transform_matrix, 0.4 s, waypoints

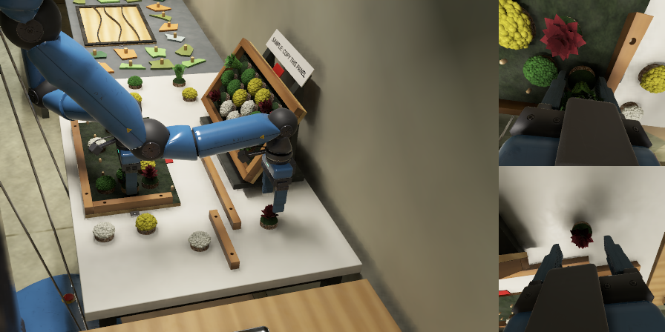R 620 -249 87, 0 0 -100, -1 -100 0, 74. L 278 -55 48, 0 0 -100, 0 -100 0, 53. Base. Camera 99 -1417 1027, 30 78 -55, 95 -31 8
right matrix: 1.000 -0.006 0.000 0.620 -0.006 -1.000 -0.001 -0.249 0.000 0.001 -1.000 0.087; gripper: 0.074
left matrix: 1.000 0.002 0.001 0.278 0.002 -1.000 -0.004 -0.055 0.001 0.004 -1.000 0.048; gripper: 0.053
base: 0.000 0.000 0.000

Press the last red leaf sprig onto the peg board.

right matrix: 1.000 -0.006 0.000 0.620 -0.006 -1.000 -0.001 -0.248 0.000 0.001 -1.000 0.087
left matrix: 1.000 0.001 0.000 0.278 0.001 -1.000 0.000 -0.055 0.000 0.000 -1.000 0.037; gripper: 0.040
